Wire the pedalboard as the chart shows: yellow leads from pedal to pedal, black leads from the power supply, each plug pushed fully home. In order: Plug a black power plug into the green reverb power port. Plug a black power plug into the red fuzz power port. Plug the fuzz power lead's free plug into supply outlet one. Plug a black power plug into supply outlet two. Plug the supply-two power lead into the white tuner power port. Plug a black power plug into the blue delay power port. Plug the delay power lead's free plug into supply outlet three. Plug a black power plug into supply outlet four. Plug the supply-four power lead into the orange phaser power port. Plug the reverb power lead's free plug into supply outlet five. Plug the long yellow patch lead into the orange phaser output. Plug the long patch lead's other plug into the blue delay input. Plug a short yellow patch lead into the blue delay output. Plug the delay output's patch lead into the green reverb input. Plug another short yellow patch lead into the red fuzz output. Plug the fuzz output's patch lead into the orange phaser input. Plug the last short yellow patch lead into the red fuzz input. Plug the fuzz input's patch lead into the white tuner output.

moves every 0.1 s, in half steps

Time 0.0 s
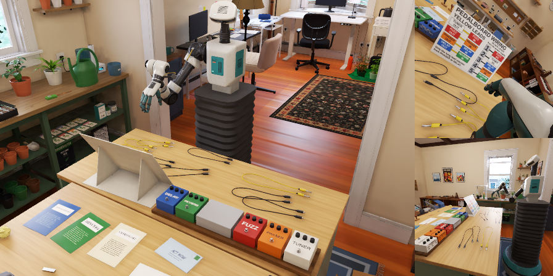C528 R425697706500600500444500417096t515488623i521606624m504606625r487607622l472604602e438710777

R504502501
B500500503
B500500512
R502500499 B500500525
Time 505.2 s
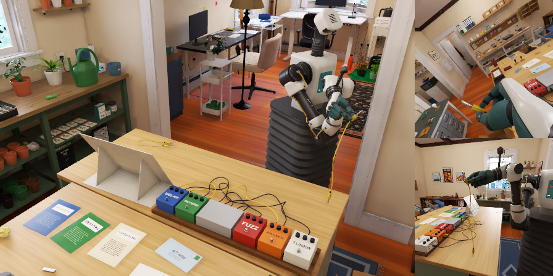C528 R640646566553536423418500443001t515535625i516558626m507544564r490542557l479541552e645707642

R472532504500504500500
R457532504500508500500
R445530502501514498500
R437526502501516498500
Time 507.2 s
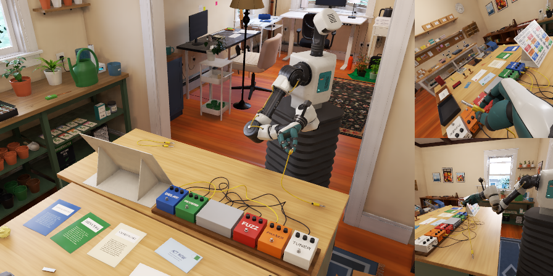C528 R583685564503550414400505499001t516535625i516557626m507544564r490542557l479541552e561707650

R465560498515518498500t501508498
R470564497518516497500t499506498i500496498
R471564498520516496500t499507498i500495498
R473566498520516496500t498502501i499500502m499499510r500498509l500498508
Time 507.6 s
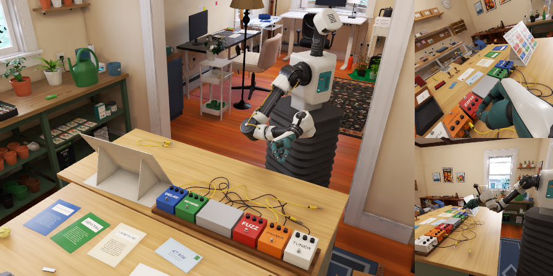C528 R577695564495558419401505510000t516540624i517552624m507544564r490542557l479541552e557705651

R473566498520516496500t499502501
R474568496520516496500t499500500
R472568496522516496500t500509497i501491497m500501502r500500501l500500501
R473566494523514494500t501514495i502487495m500500497r500500497l501500497
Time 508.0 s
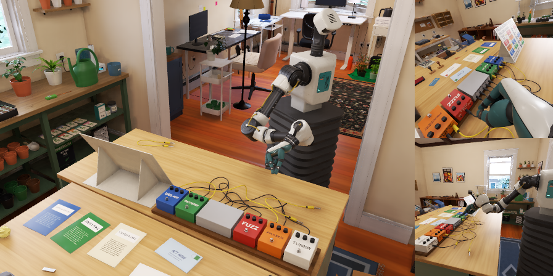C528 R570710563488571430403506523000t515540625i517551625m506543574r490540566l478539560e558706652

R474566490525510493500t502517494i503485494
R474566488526508491500t500505499i500499500m500500497r500500497
R475566486528506490500t500505499i499501500m500500499r500501499
R473566486528506490500t500504499i497502500m500500501r500500501l500500501
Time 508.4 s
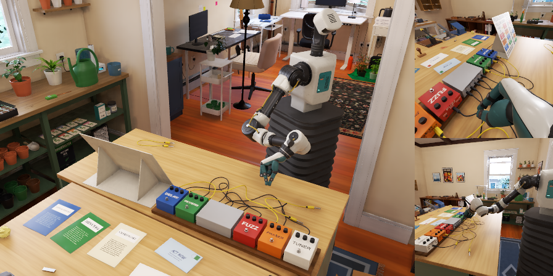C528 R564724562488582444405507530000t515540625i518550625m506543570r490540562l479539557e559706649

R474564484528506490500t501509497i500495498m500500502
R474568484528506490500t501504499i499500500r500500502
R476566484528506490500i500501500m500500502l500500501
R475564480524508490500r500500502l500500501
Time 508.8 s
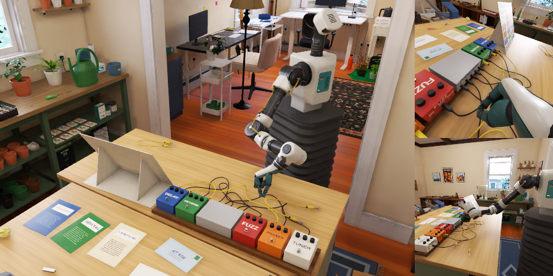C528 R559736559492591460407508535000t514539625i517551625m506543572r490540564l479539558e564706645

R475558474519512493500t502514496i502489496m500500499r500500499l500500499
R474550469512514495500t500506499i500498500
R478540468507514498500t501504499i500501500m500500499r500500499l500500499
R485526474502512501500t501504499m500500501r500500501l500500501
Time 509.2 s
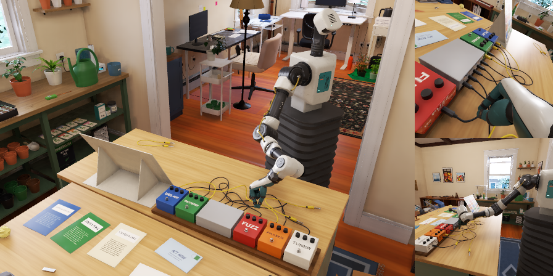C528 R553748554494596472411507544000t514540625i517550625m506543572r490540564l479539557e573706637

R492516485m500500502r500500502l500500502
R497508495
hold
Rm500500501
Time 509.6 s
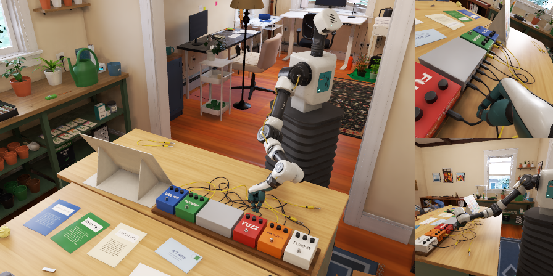C528 R552750551493596473412507547000t514539625i517550625m506543574r490540566l479539559e577706634

R501500502500502500500
hold
R502500501
hold
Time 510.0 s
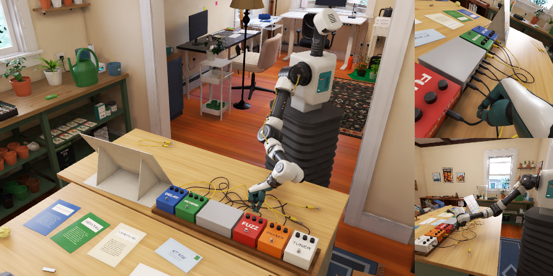C528 R552750551493596473412507548000t514539625i517550625m506543574r490540566l479539559e577706634

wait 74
Ri500499500
hold
Rt501512496i501492497m500500499
Rt502516495i502487495m500500497r500500497l501500497
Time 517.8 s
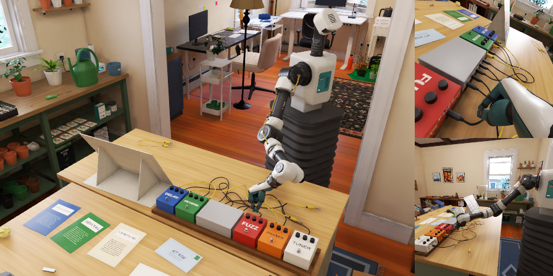C528 R552750551493596473412507548000t514541625i517551626m506543574r490540566l479539559e577706633

Rt502516494i502486494
Rt503517494i503484494m500500497r500500497
Rt503516494i503485494m500500497r500500497l500500498
Rm500500497r500500497l500500498
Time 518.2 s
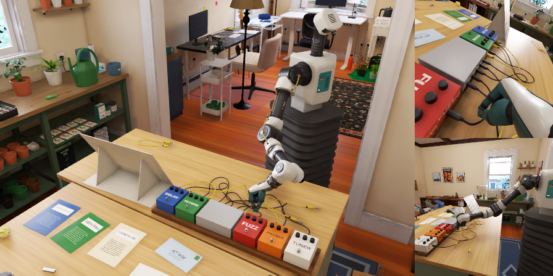C528 R552750551493596473412507548000t513541625i517550625m506543570r490540561l479539556e577706633

Rt501501500i500499500m500500497l500501498
Ri499501500m501500500r500501500l500501500
Rm500500503r500501503l500500503
Rm500500504r500500504
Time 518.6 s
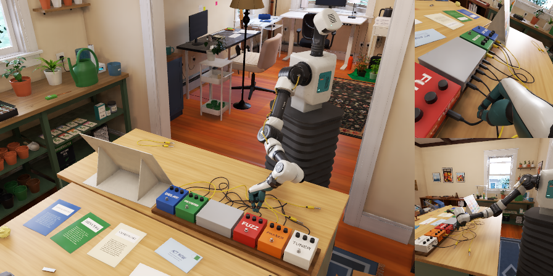C528 R552750551493596473412507548000t513539626i517550625m506543570r490541562l479540556e577706633

Rt502504499m500500504r500500504l500499503
Rm500500503l500500502
Rr500500502l500500502
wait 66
R503494505500498500500i500501501
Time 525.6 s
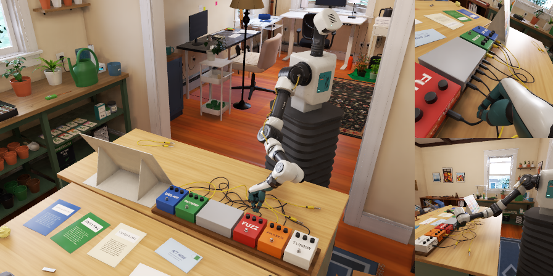C528 R552750551493596473412507548000t514539626i517550625m506543574r490540566l479539559e577706633

R505488510498496499500t501500499i499505501
R512480514498492501500t501493499i498513502
R520476517498486501500t501488499i498513500
R527476514498478501500
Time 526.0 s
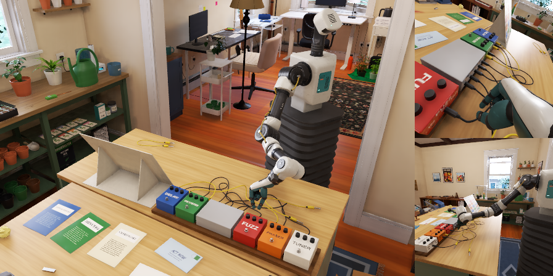C528 R554746553494596471410507543003t515534625i515561627m506543574r490540566l479539559e573706637

R533482510498470499500
R534488504498464499500
R535490502498462501500
R535490502498462501500
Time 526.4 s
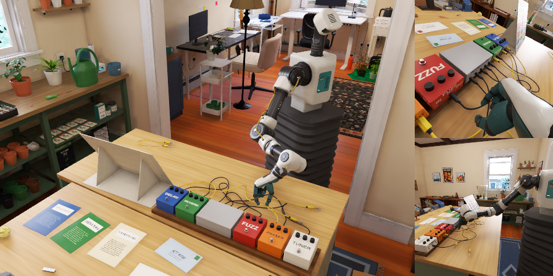C528 R560743554499595469403507525011t515528624i515565626m506543574r490540566l479539559e569708642

R537490501498462501500
R536490498498462501500
R534492500498462501500
R532494499496462499500
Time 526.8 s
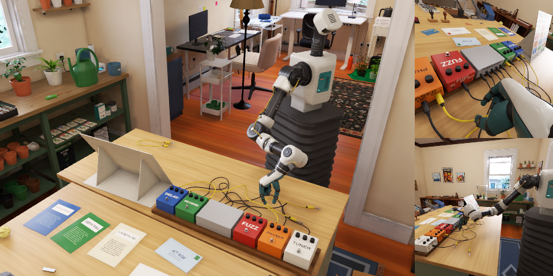C528 R568741554507595469400506496011t515528624i515565626m506543574r490540566l479539559e565708647

R532496497496462499500
R530502497496462499500
R527506494498462501500
R525510493498462501500
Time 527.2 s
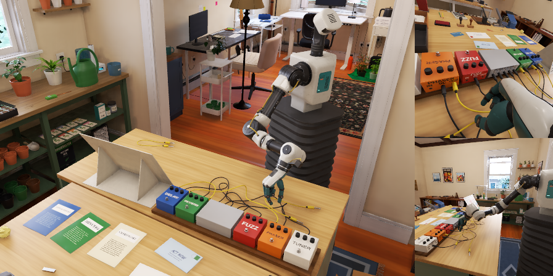C528 R573741553515594470405506470011t515528624i515565626m506543574r490540566l479539559e560707651

R526510491496462501500
R523512492496462501500
R522512490496462501500
R522512490498462499500
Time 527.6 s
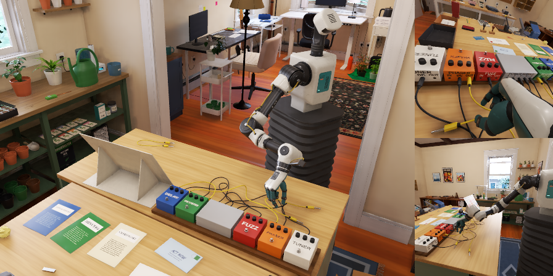C528 R578743552522594472416504447011t515528624i515565626m506543574r490540566l479539559e556705653

R522512490498464499500
R522512490496462501500
R522512490496462501500
R522512490496462501500
